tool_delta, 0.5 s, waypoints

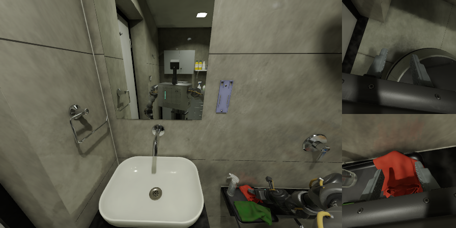R 573 774 527, -2 70 71, 100 -1 4, 60. L -259 955 9, -4 85 53, 100 0 7, 44. Base. Head -24 22. Camera 1452, 0 37 93, 100 0 0

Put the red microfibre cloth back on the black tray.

R528501407501500500500 L500500500500501501500 B500500500
